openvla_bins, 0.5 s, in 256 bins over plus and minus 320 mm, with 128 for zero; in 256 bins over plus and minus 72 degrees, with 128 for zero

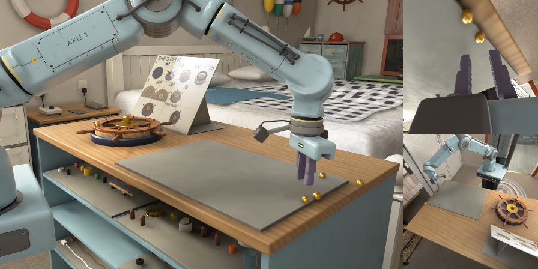R 208 82 751, -2 97 24, 24 24 -94, 24. Base. Camera 332, 1 -97 -25

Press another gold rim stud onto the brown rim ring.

130 133 127 128 128 128 84 128 128 128
